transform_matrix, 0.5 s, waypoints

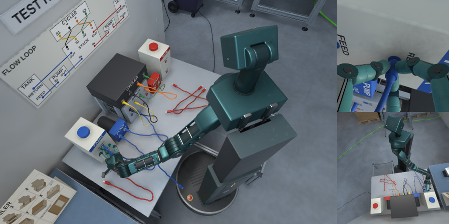R 256 587 972, 93 33 -17, 25 -21 94, 10, tips 0 -13 150, 11 7 148, -12 7 150. Base. Camera -274 332 2055, 49 -13 -86, -36 -93 -6
matrix: -0.276 0.255 0.927 0.256 0.918 -0.214 0.333 0.587 0.283 0.943 -0.174 0.972; gripper: 0.010; thumb: 0.000 -0.013 0.150; index: 0.011 0.007 0.148; middle: -0.012 0.007 0.150
base: 0.000 0.000 0.000

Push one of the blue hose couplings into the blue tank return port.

matrix: -0.277 0.245 0.929 0.260 0.918 -0.219 0.332 0.589 0.285 0.945 -0.164 0.975; gripper: 0.013; thumb: -0.001 0.010 0.136; index: -0.013 -0.008 0.130; middle: 0.017 -0.010 0.127
